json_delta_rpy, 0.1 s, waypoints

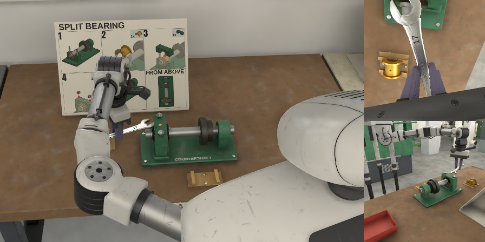R 830 130 996, 0 0 -100, -100 -7 0, 17. Camera -80 343 1908, 67 -30 -68, -39 -92 3

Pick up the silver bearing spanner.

{"arm": {"position": {"x": 26.8, "y": -15.1, "z": -3.1}, "rotation": {"roll": -0.1, "pitch": 0.0, "yaw": -5.8}, "grip": 0.00}}
